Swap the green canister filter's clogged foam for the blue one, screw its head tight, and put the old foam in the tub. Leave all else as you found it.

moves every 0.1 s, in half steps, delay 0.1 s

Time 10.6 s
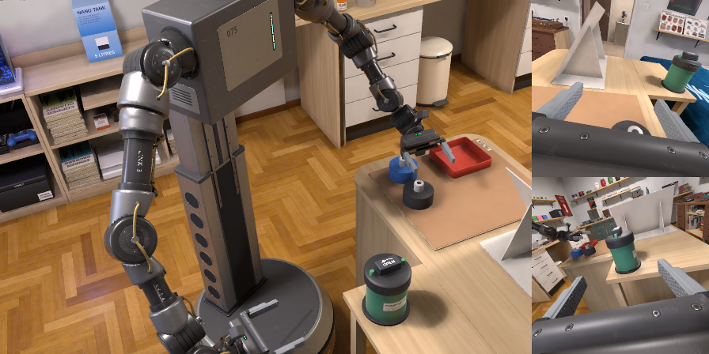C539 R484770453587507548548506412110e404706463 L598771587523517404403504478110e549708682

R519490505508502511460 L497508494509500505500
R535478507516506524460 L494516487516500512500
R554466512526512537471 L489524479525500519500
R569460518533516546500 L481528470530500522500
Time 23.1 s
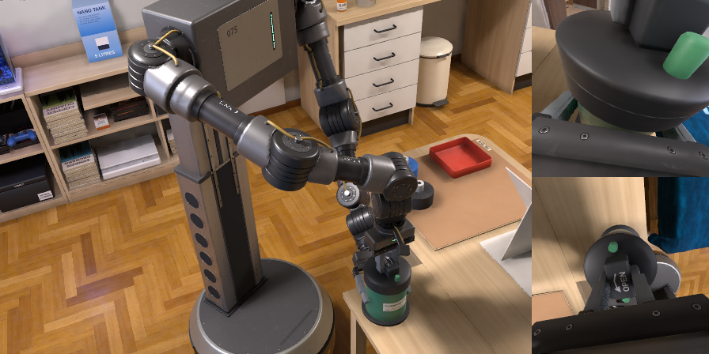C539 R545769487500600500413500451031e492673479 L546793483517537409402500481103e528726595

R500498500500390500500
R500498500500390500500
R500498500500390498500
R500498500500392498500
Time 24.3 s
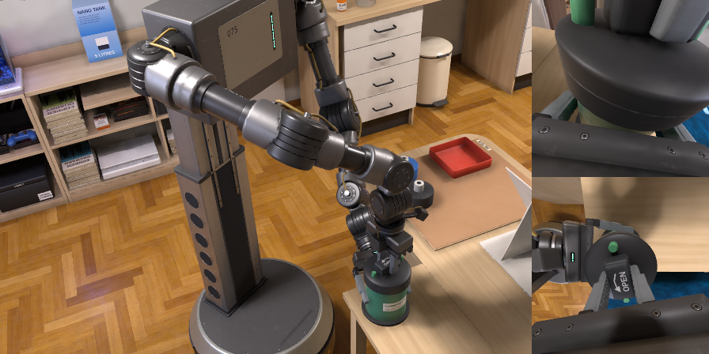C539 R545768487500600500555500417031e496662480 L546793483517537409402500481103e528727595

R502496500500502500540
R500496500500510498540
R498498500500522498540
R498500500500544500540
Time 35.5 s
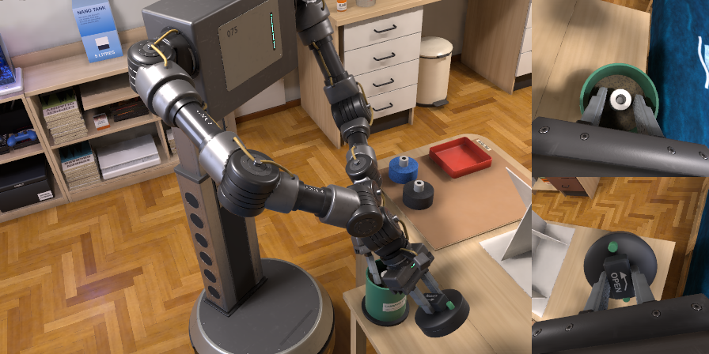C539 R563754445553579469435514425031e471669457 L546780486520576439405500469042e537724596

hold
hold
hold
L500500500500500500473
hold
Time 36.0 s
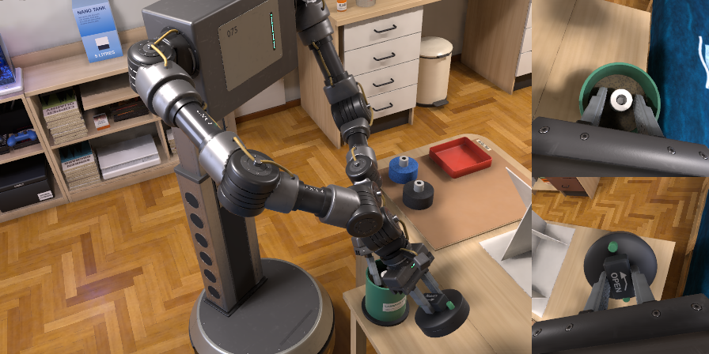C539 R563754445553579469435514425031e471669457 L546780486520576439405500469042e537724596

hold
hold
hold
hold
L498476500
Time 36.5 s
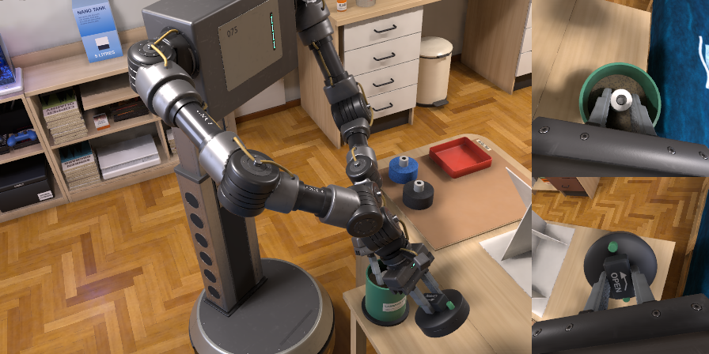C539 R563754445553579469435514425031e471669457 L546780485520576439405500469029e537724596

L498452500
L500432502
L502420502e504500501
L502414502e498500498
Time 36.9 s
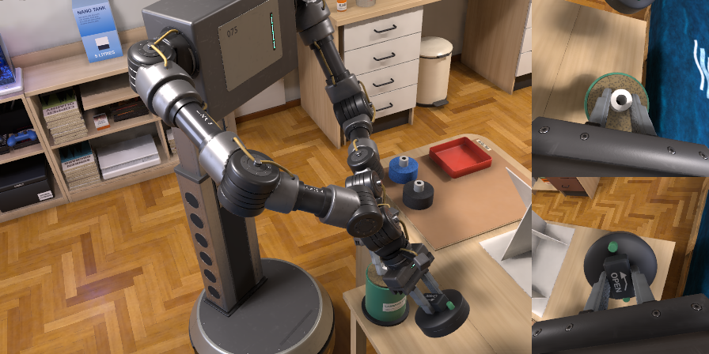C539 R563754445553579469435514425031e471669457 L546769486520576438405500469029e538724597

R498498500 L503420508e494502499
L519440534500498500500e497510519
L538466563500496500500e497518545
L551490583500494500500e495522563
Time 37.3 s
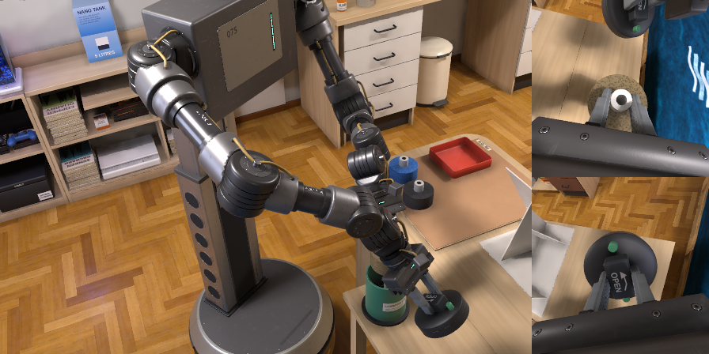C539 R563754444553579469435514425031e471669457 L549754490521576439405500468029e538725599

L554506593500492500500e494522572
L554512593500492500500e495520574
L556512593502490500500e494516572
L556514593502490500500e494512572
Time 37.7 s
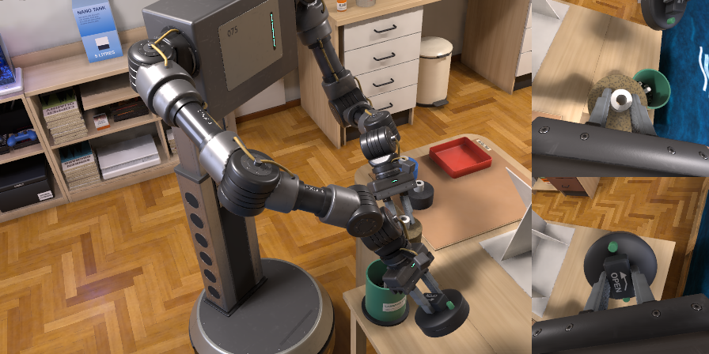C539 R563754445553579469435514425031e471669457 L561755510524576440407500463029e537730614

L554514593500488500500e496510571
L555514595500486500500e499506573
L555514595500484500500e499502573
L557514595500482500500e499498573
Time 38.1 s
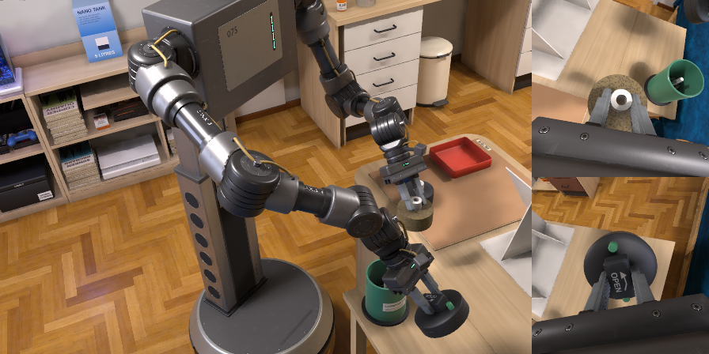C539 R563754445553579469435514425031e471669457 L573758531530576443411500454029e536732630

L554514593500482500500e499494573
L552516593500480500500e499492573
L553516595500478500500e494490572
L555516597502476500500e492488568
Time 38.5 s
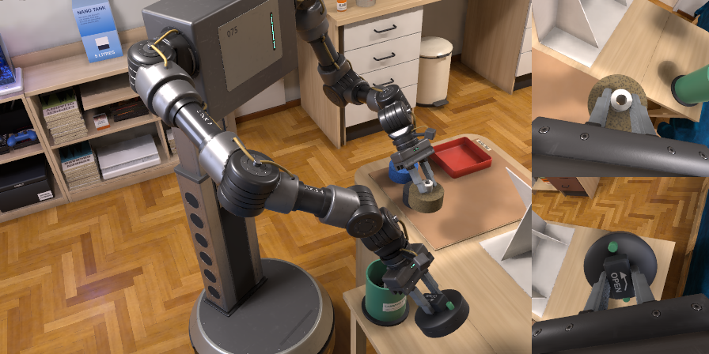C539 R563754445553579469435514425031e471669457 L585762551537577448419499442029e536731646

L555516597502476500500e491486564
L553518595500474500500e487486561
L553518597500472498500e484486557
L553518599500470498500e483486551
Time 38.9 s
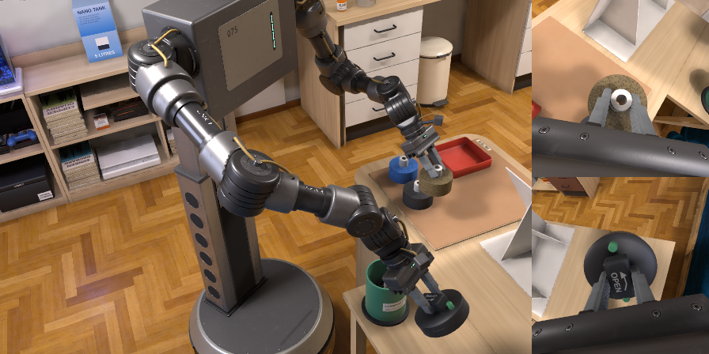C539 R563754445553579469435514425031e471669457 L598765572546577456431499427029e534728660

L553518599500468500500e484488543
L553518599500466500500
L551520598502464500500
L553520599502462500500e489492524
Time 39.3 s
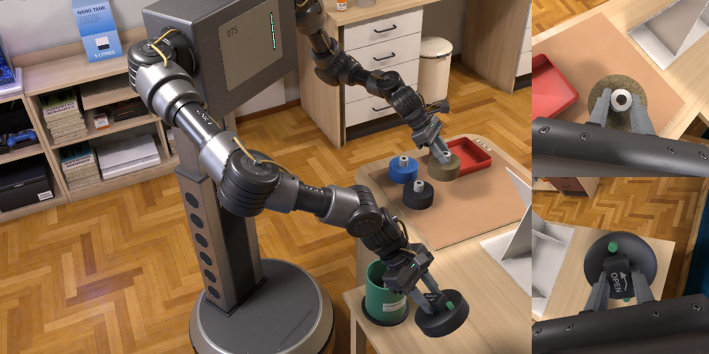C539 R563754445553579469435514425031e471669457 L610770594556577468451499413029e531725670

L551520598500462498500e488496516
L551522598500462498500e494498511
L549522600502460500500e499498506
L546520594502460500500e504498499
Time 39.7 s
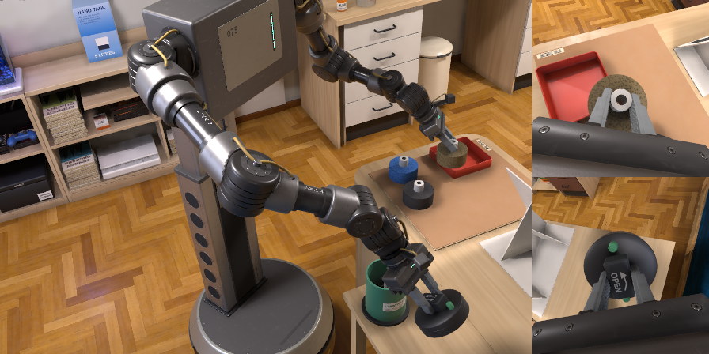C539 R563754445553579469435514425031e471669457 L621774615563576485478500403029e529723674

L543518583500464500500e508498497
L534514564500472500500e509500495
L521508543500480500500
L509504521500488500500
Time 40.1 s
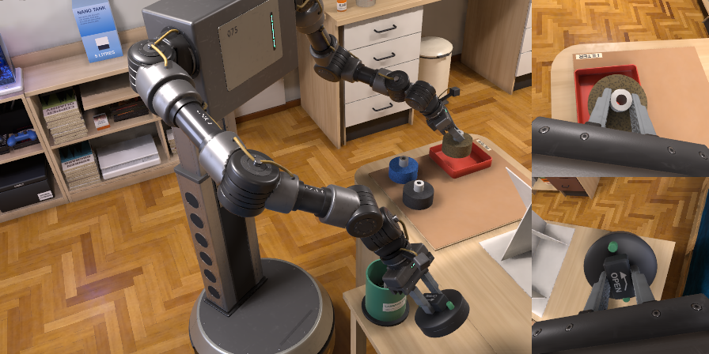C539 R563754445553579469435514425031e471669457 L630778632564577501502500400029e530723674

L501500506
hold
hold
L510518501
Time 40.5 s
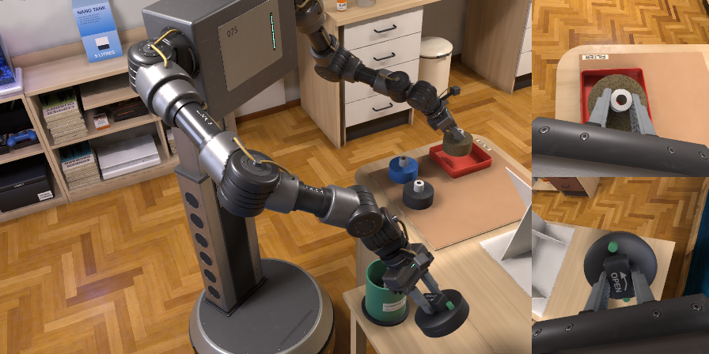C539 R563754445553579469435514425031e471669457 L630778633564577503505500400029e531723673

L520536501
L518542501
L512542500
L504536499
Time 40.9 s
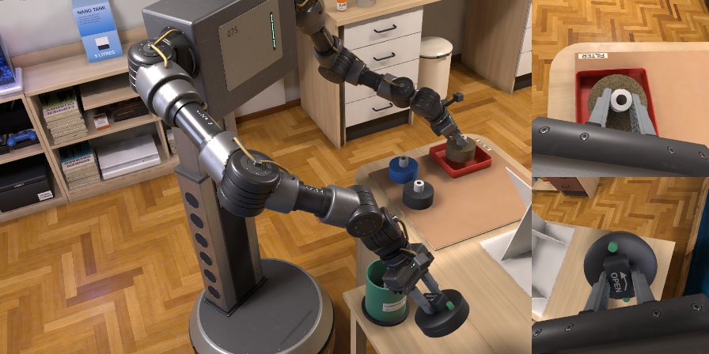C539 R563754445553579469435514425031e471669457 L634786633564577503505500400029e534723671

L498530500
L498516500
hold
hold
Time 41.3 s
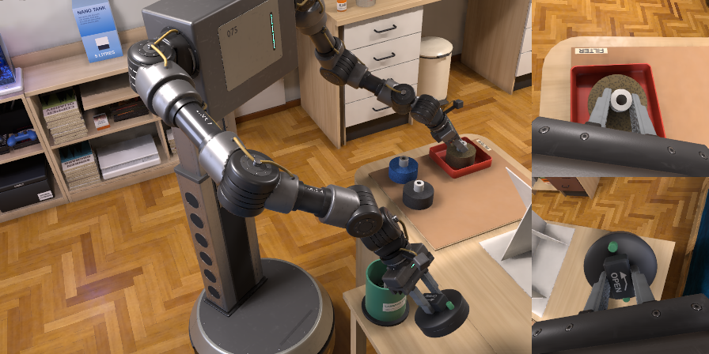C539 R563754445553579469435514425031e471669457 L634791633564576503505500400029e535724668

L498502500500500500523
hold
hold
hold
hold
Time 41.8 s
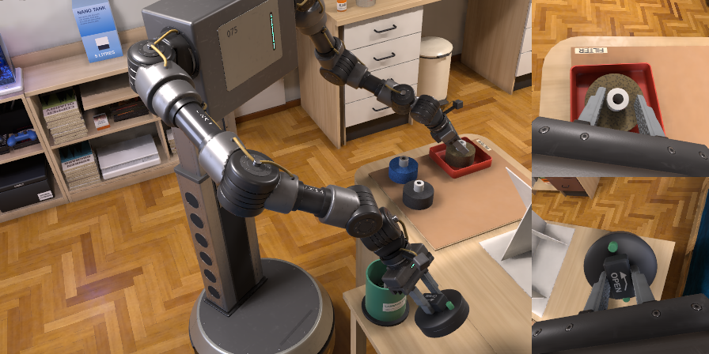C539 R563754445553579469435514425031e471669457 L634791633565576503505500400051e535724668

hold
L500496500
L500478500e495500505
L498454500e492496513
L485436496500502500500e483494523
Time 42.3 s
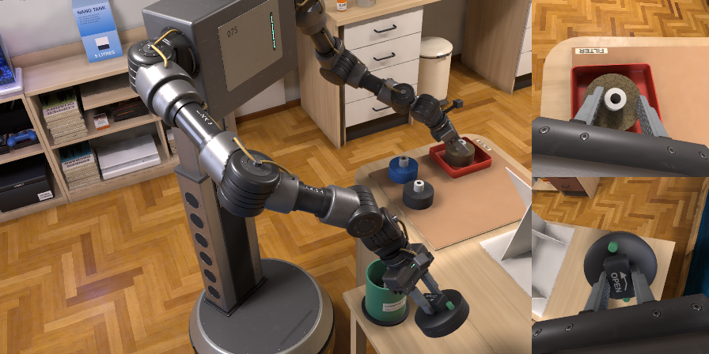C539 R563754445553579469435514425031e471669457 L634789633564577503505500400052e534724669

L467434493500504502500e474494530
L433458486500508502500e456498533
L408488477500510502500e443498535
L395504475501512504500e439494535
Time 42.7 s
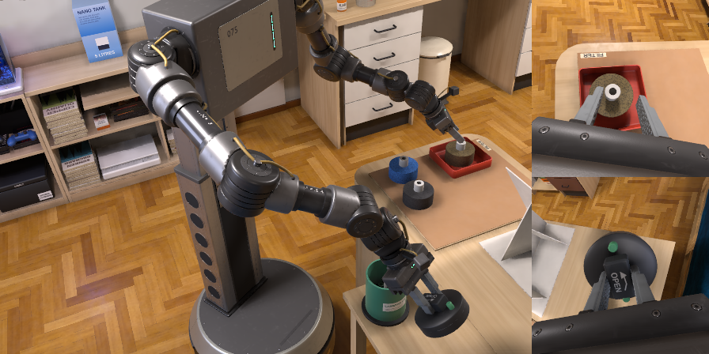C539 R563754445553579469435514425031e471669457 L626777632564577501502500400052e528723675

L393506473501512504500e441490535
L391506474500512502500e444490535
L393506475500510502500e448490530
L399506477501510504500e453490521
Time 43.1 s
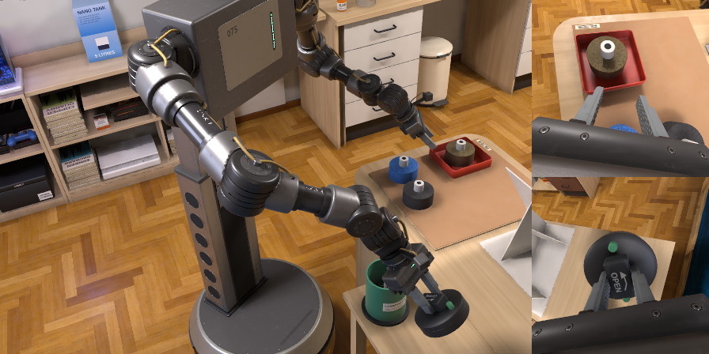C539 R563754445553579469435514425031e471669457 L603778626562579496493500400052e515721683

L410506477501510504500e455494513
L429506484500508502500e460498506
L452504489500506500500
L477502495
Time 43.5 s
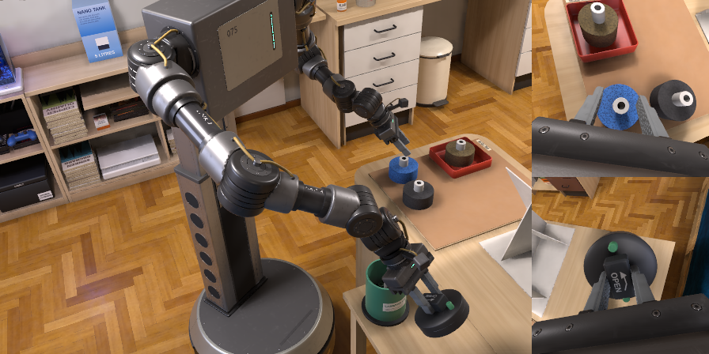C539 R563754445553579469435514425031e471669457 L584779622560580492486500401052e506720686

L494500499
L500500500
hold
L500502500
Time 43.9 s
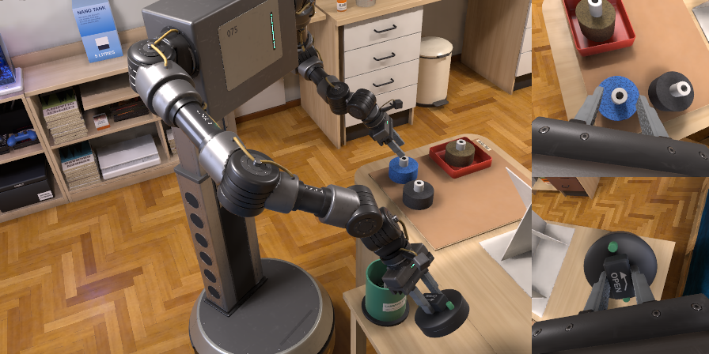C539 R563754445553579469435514425031e471669457 L581780621560580491484501401052e504720686

L502518498
L506534497
L510542497
L510542497498500502500
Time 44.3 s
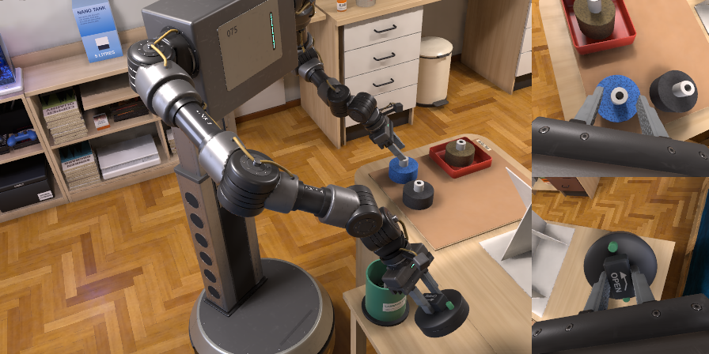C539 R563754445553579469435514425031e471669457 L581783621560580491485501401052e504721685

L510536497
L508528499500500500500
L504514499
hold
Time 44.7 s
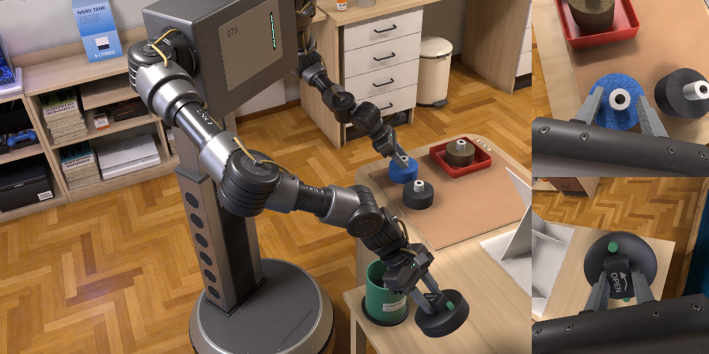C539 R563754445553579469435514425031e471669457 L584792620559580491485500401052e506723682

L500500502
hold
L500500500500500500463
hold
hold
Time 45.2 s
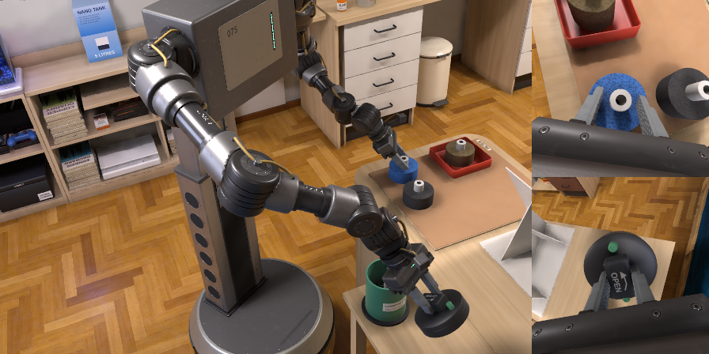C539 R563754445553579469435514425031e471669457 L584792620559580491485500401052e506723682

hold
hold
hold
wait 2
L498478502
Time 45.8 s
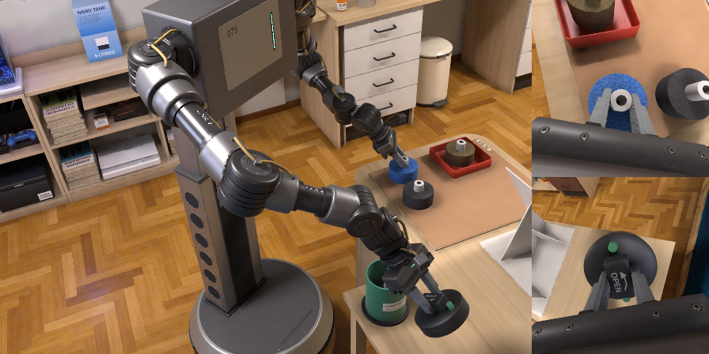C539 R563754445553579469435514425031e471669457 L584792620559580491485500401028e506723682

L498454502e496492515
L500434500e498490516
L499424496
L495424482500506500500
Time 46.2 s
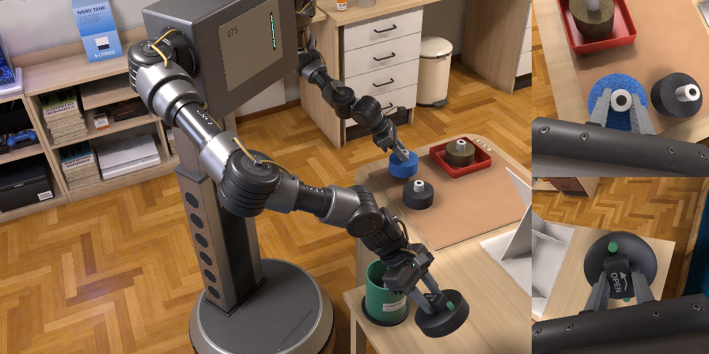C539 R563754445553579469435514425031e471669457 L584783620559580491485500401028e506721684

L491430467500512500500
L485446438500522500500
L477464412500530500500e515522465
L473478399500534500500
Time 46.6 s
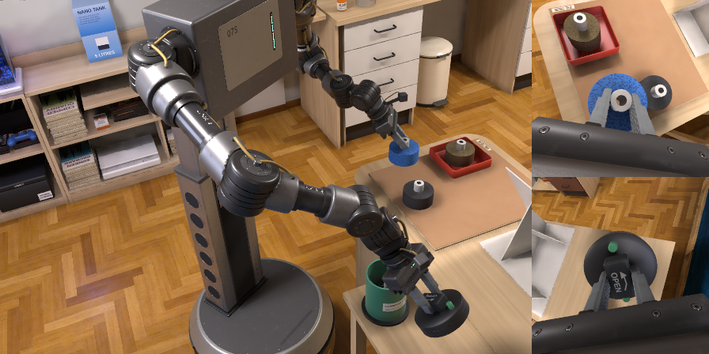C539 R563754445553579468435514425031e471669457 L582769612558580485475500403028e510721685

L470486393500534500500
L470488393498534500500e538520456
L468486394498532500500e568508466
L468486396498532500500e590498466
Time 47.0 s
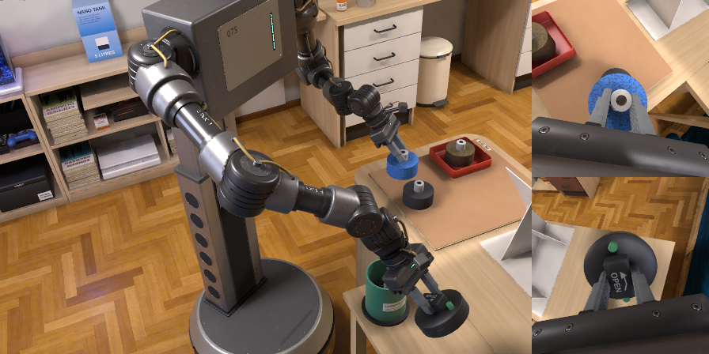C539 R563754445553579469435514425031e471669457 L576765590552580471452500412028e515726675

L469488398500530500500e583498459
L467488398500528500500e546512443
L464486396500528500500e497530424
L464488396500528502500e466538410
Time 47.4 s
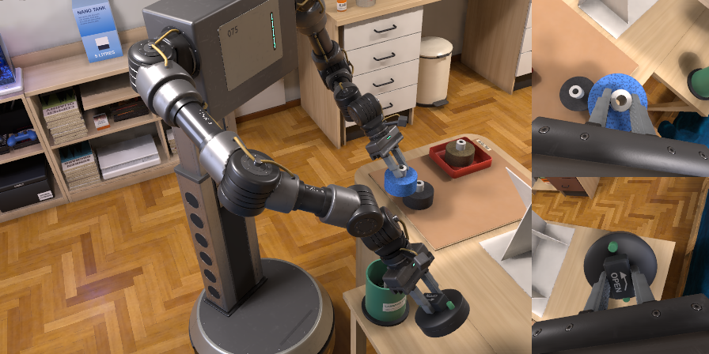C539 R564754445553579468435514425031e471669457 L570762567545580460434501425028e531727664

L466486396498526502500e470532405
L469488399498522500500e482524404
L471488397500522500500e483518401
L471488397500522500500e488510403
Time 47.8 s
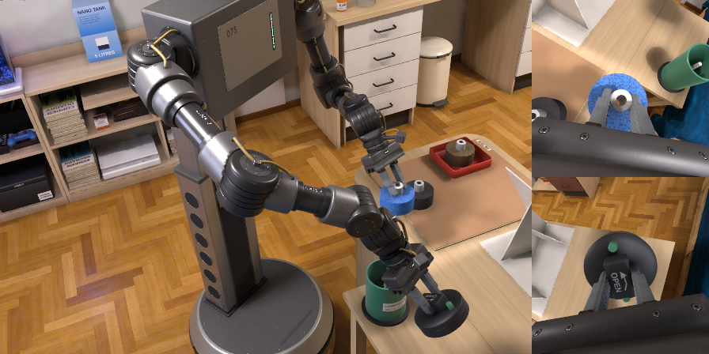C539 R563754445553579469435514425031e471669457 L563759545537580453420500439028e527734645

L471486399500520500500e496502406
L469486399498518502500e509496408
L471486399498518500500e513490411
L471488401500518500500e507486412
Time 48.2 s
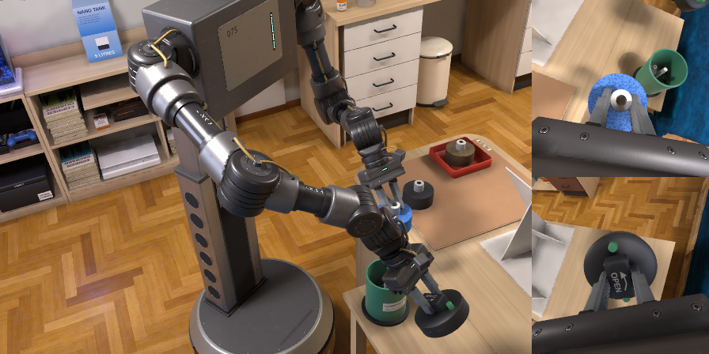C539 R563754445553579469435514425031e471669457 L556757522529580448412500452028e527734624

L471488401500516500500e505480412
L471486401500514500500
L472488405498512500500
L476498421498510500500
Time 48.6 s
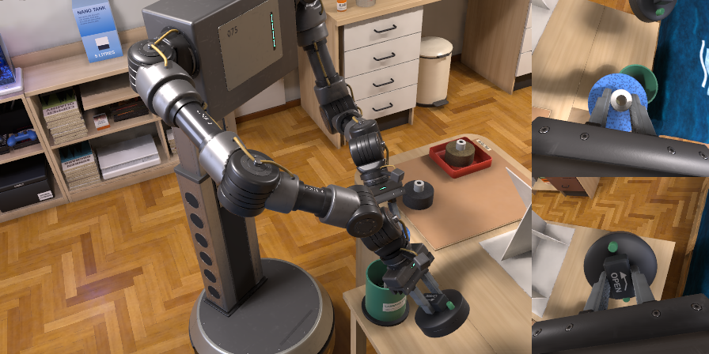C539 R563754445553579469435514425031e471669457 L550754500522580445407500463028e529730604

L483510440500508500500
L491520467
L496526488
L500520500498500500500
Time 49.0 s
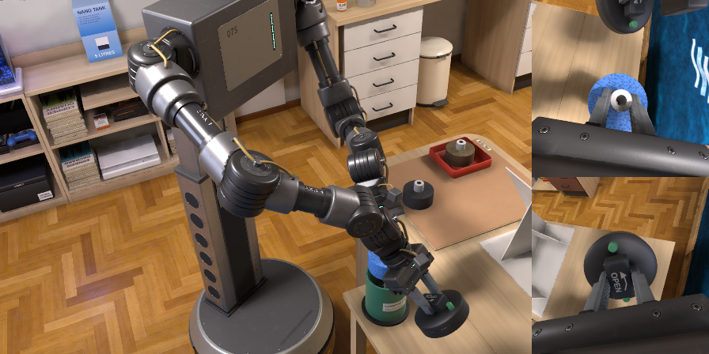C539 R563754445553579469435514425031e471669457 L546756486519580444405501469028e531725593

hold
hold
hold
hold
L498500502491500497500
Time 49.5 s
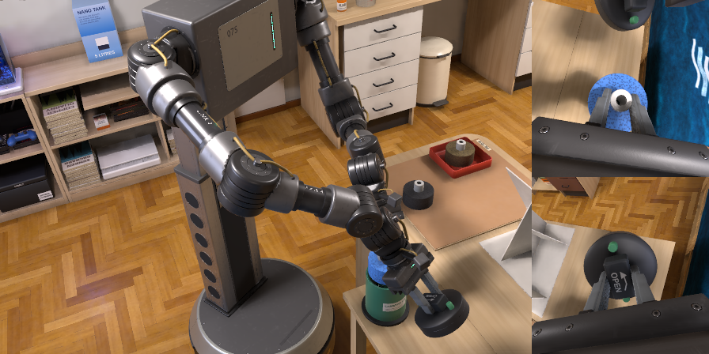C539 R563754445553579469435514425031e471669457 L546759486519580443405500469028e532725594

L499502504483500494500e511510533
L499504508481500495500
L499504506487500496500
L498508502
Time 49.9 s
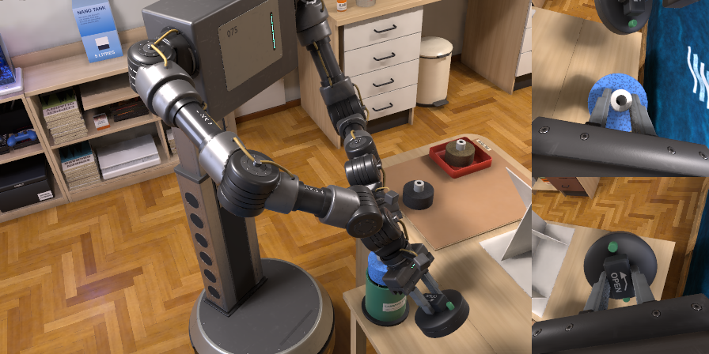C539 R563754445553579469435514425031e471669457 L546760486521574436405500469028e534726599

L498510502
L499510504
L499510504
L498510502502500502500
